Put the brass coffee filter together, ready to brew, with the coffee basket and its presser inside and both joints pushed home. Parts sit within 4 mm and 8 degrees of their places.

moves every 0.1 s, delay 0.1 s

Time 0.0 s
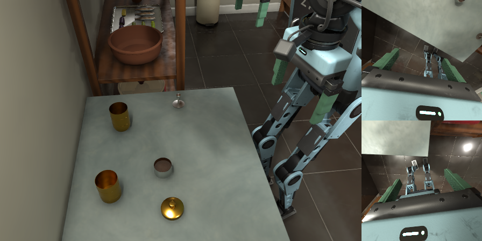C545 R551599459500600500464500593110e515563525 L556591356499600500464500593110e621561324

hold
B500500496
B501502487
B503503475
B504504462
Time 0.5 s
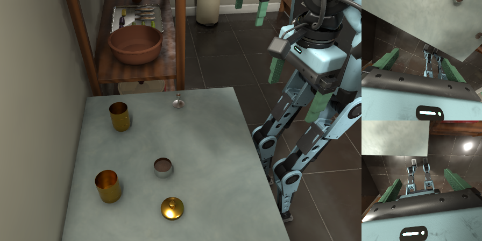C545 R551599462500600500467500594110e518563528 L552591358499600500467500594110e615561323

B505506451
B506507441
B506507434
B506508429
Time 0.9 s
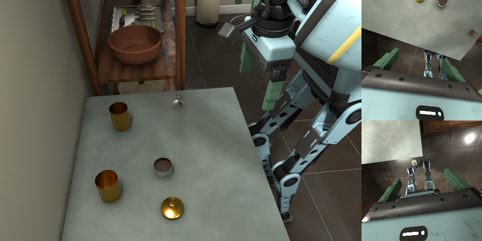C545 R550599471500600500484500599110e529563543 L533591369499600500484500599110e589561324

B507508426
B508508425
B507508428
B507508432
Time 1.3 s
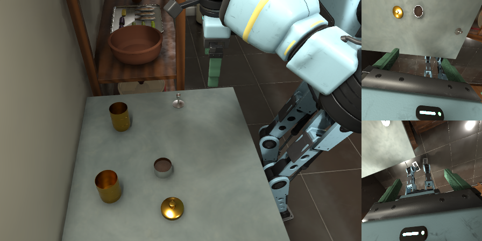C545 R552599483500600500507500600110e548563558 L512591388500600500507500600110e557561331

B506507439
B505506447
B504505457
B503503468
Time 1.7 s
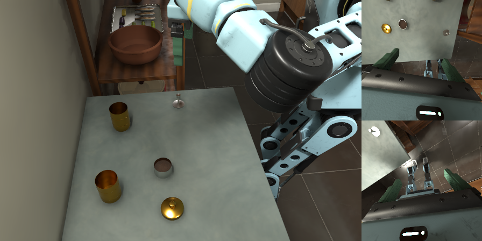C545 R555599492500600500523500597110e563563566 L500591405500600500523500597110e534561341

B502502480
hold
hold
L499501500500500500472 B500500500
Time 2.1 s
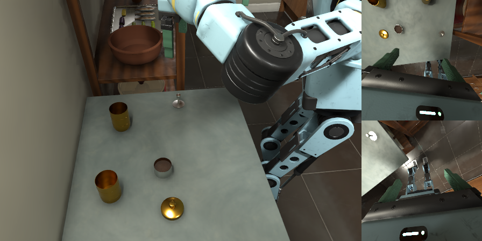C545 R556599494500600500527500596110e567563568 L498591408499600500527500596110e530561343

L493507501
L485516503
L476526504
L469533505
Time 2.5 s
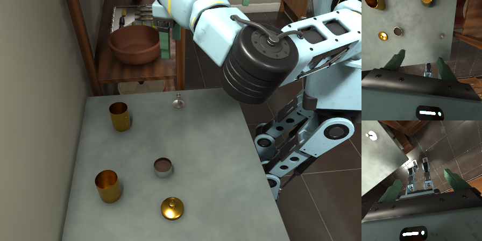C545 R556599494500600500527500596110e567563568 L491598410500600500527500596082e528563346

L466536505
L465538506
L465538506
L465537505
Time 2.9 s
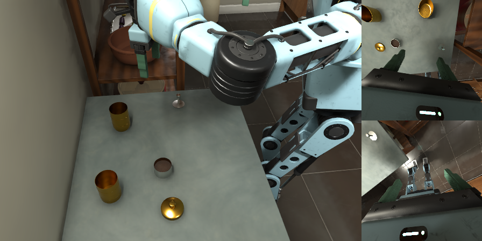C545 R556599494500600500527500596110e567563568 L476614412500600500527500596082e523570353

L466537505e490511521
L466538505e490511524
L466538505e490513527
L468537505
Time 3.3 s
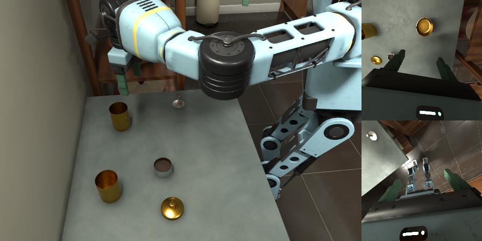C545 R556599494500600500527500596110e567563568 L461631414500600500527500596082e519575364

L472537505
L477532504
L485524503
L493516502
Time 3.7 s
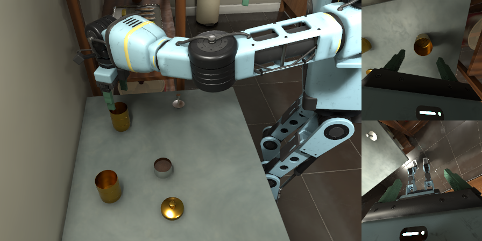C545 R556599494500600500527500596110e567563568 L452645416500600500527500596082e516582376

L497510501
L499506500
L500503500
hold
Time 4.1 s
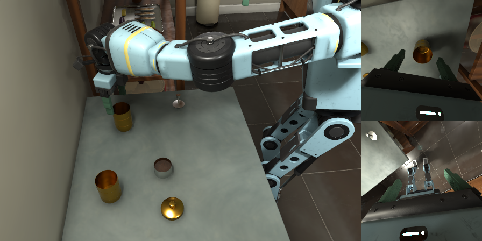C545 R556599494500600500527500596110e567563568 L451648416500600500527500596082e516583378

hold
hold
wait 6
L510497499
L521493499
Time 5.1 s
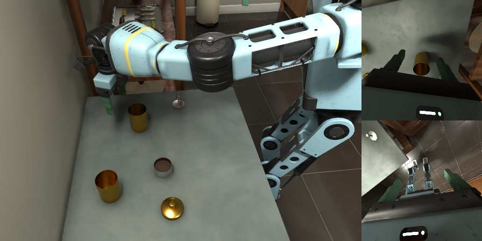C545 R556599494500600500527500596110e567563568 L451648416499600500527500596082e516583375

L530492497
L533494497e510496469
L524501498e507497480
L512506500
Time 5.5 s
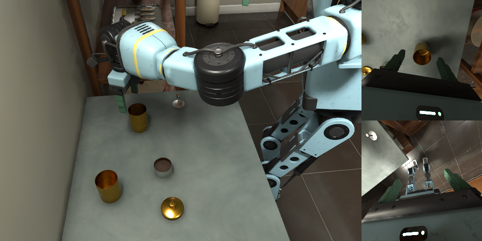C545 R556599494500600500527500596110e567563568 L463646415499600500527500596082e519582365

L505509500
L501505500
hold
L500501501
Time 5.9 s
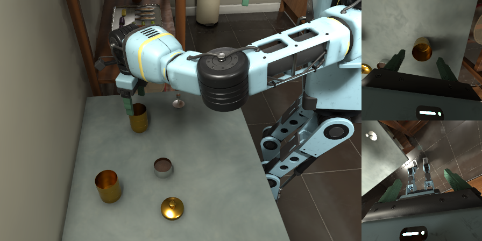C545 R556599494500600500527500596110e567563568 L466648415499600500527500596082e520583362

hold
hold
L500509500
L500518501
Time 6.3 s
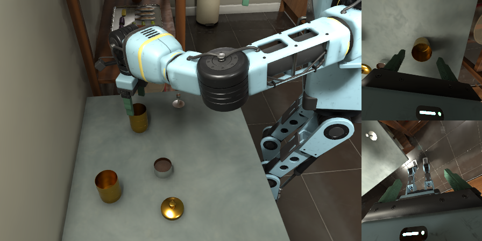C545 R556599494500600500527500596110e567563568 L466648415500600500527500596082e520583363

L500524501
L500525500
L500525500
L500520500
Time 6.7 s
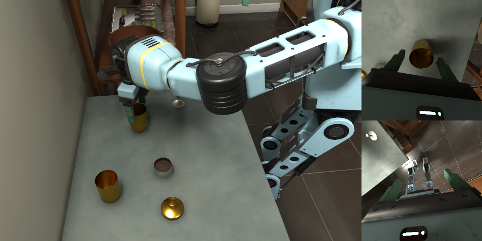C545 R556599494500600500527500596110e567563568 L466659415500600500527500596082e521589365

L500511500
hold
hold
L500500500500500500464
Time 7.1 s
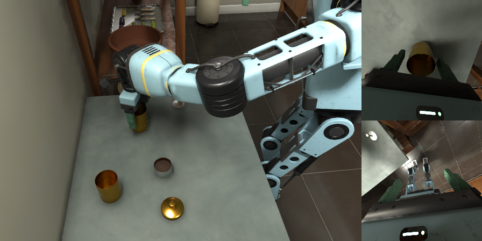C545 R556599494500600500527500596110e567563568 L466663416500600500527500596082e521590366

hold
hold
hold
hold
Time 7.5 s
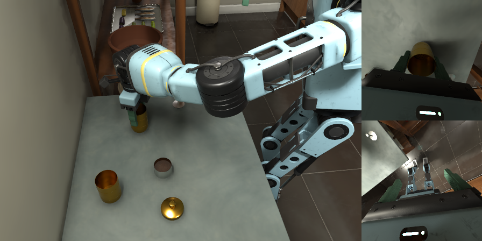C545 R556599494500600500527500596110e567563568 L466663415500600500527500596057e521590366

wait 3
L500489500
L500477497
L497467486
L495464473e504480479
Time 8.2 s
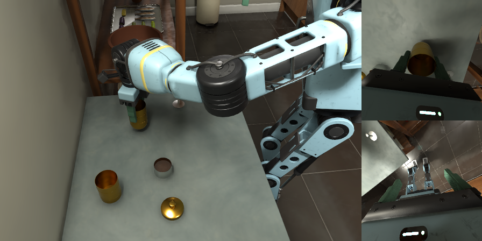C545 R556599494500600500527500596110e567563568 L465655413499600500527500596057e521587362

L493467462e506481476
L491474456e509485477
L490480453e509489479
L489483451e509491481
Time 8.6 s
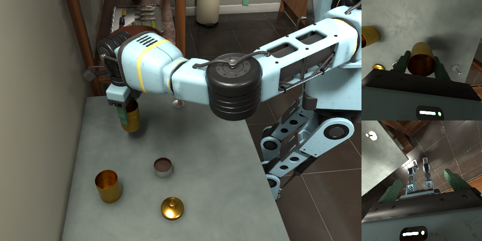C545 R556599494500600500527500596110e567563568 L462642394499600500527500596057e525579352

L489487450e508493483
L488487450e507493487
L488490448e506494490
L488492448
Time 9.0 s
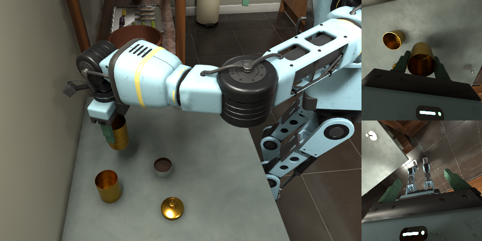C545 R556599494500600500527500596110e567563568 L457638375500600500527500596057e527577347

L490498452
L492501458
L494505471
L497507484
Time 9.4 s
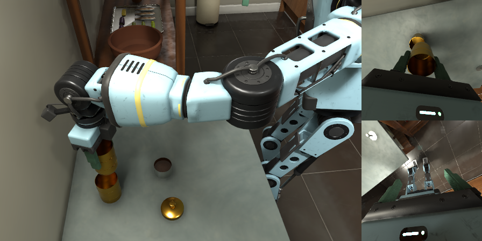C545 R556599494500600500527500596110e567563568 L453637354500600501527500596057e529577345

L499507495
L499505499
L500503500
L500502500
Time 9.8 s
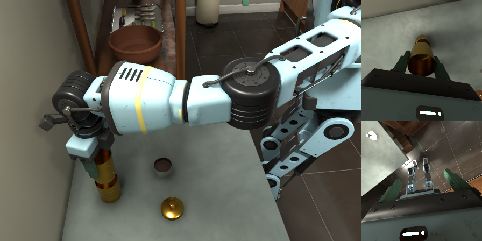C545 R556599494500600500527500596110e567563568 L452640352500600500527500596057e528578346

hold
L500500501
hold
hold
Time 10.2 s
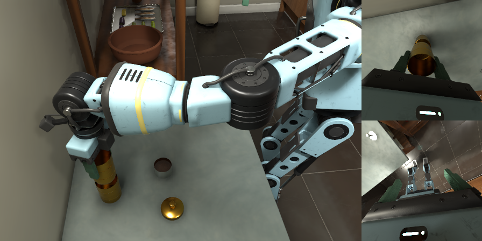C545 R556599494500600500527500596110e567563568 L452640352500600500527500596057e528578346

L500502501
L499506502
L499509502
L500510501
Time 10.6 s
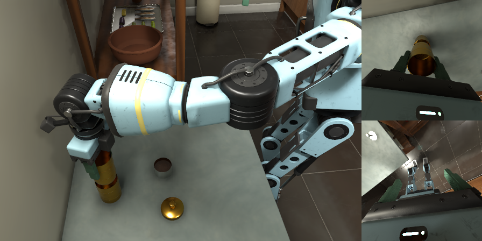C545 R556599494500600500527500596110e567563568 L452642353500600500527500596057e528578347

L500509500
L500508500
L500507500
L500507500
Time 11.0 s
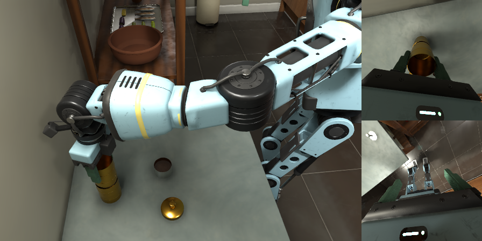C545 R556599494500600500527500596110e567563568 L452647353500600500527500596057e528581348

L500506500
L500505500
L500505500
hold
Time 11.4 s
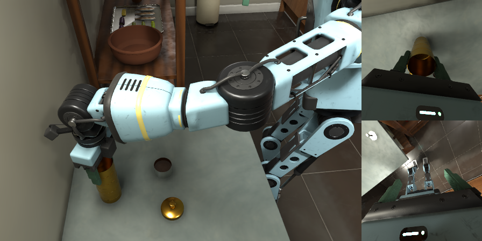C545 R556599494500600500527500596110e567563568 L452648353499600500527500596057e528581348

L500500500
L500495500
L500493500
L500493501
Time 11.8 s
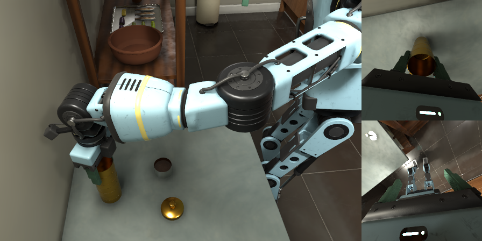C545 R556599494500600500527500596110e567563568 L452647353500600500527500596057e528581347

L500496501
L500498500
hold
hold
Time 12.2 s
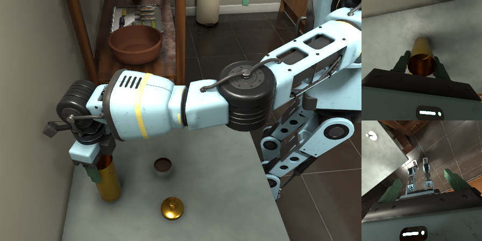C545 R556599494500600500527500596110e567563568 L452646353500600500527500596057e528580347

hold
L500502500
L500505500
L500505500
L500503501500500500517
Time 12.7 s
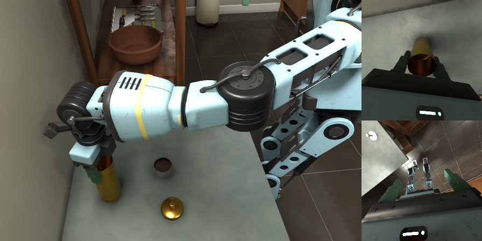C545 R556599494500600500527500596110e567563568 L452647353500600500527500596057e528581348

hold
L500501500
hold
L500501500
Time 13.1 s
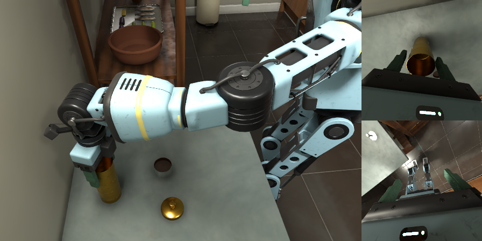C545 R556599494500600500527500596110e567563568 L452648353500600500527500596074e527581348

hold
hold
L500490500
L501479500e502488494
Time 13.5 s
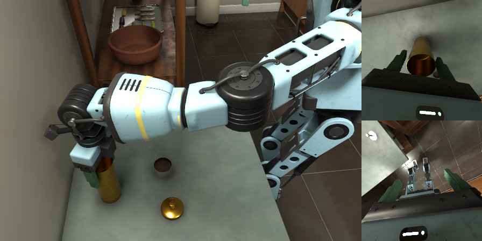C545 R556599494500600500527500596110e567563568 L452646353500600500527500596074e528581348

L502467501e503482491
L506462502500500500460
L516470508500500500460
L527485513500500500460
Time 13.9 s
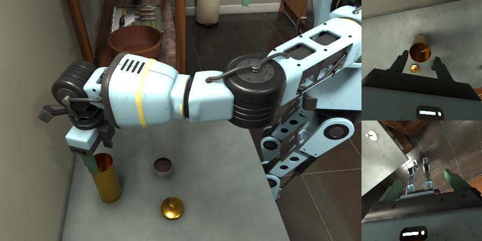C545 R556599494500600500527500596110e567563568 L456632355499600500527500596051e531574342

L535503517500500500460
L538517519
L537526519
L536530518
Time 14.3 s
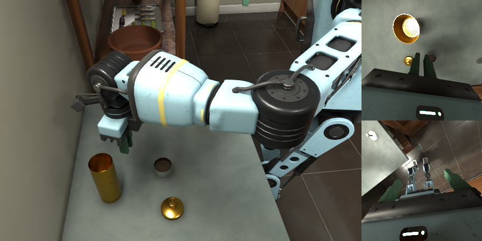C545 R556599494500600500527500596110e567563568 L471637363499600499527501596011e541575331

L534534516
L531535515
L525533513
L518528510
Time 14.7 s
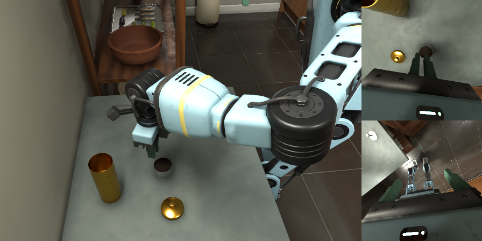C545 R556599494500600500527500596110e567563568 L485652369499600500527501596011e546579327

L510522506
L505516503
L502510501
L500505500e498498501
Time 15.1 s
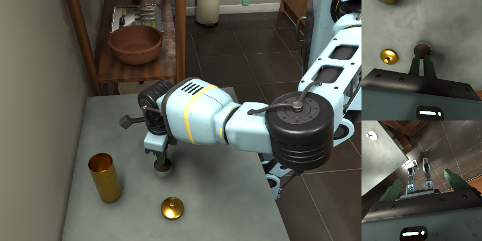C545 R556599494500600500527500596110e567563568 L488660371499600500527500596011e546581328

L499502500
hold
L500500500
hold
L500501500
L500508501
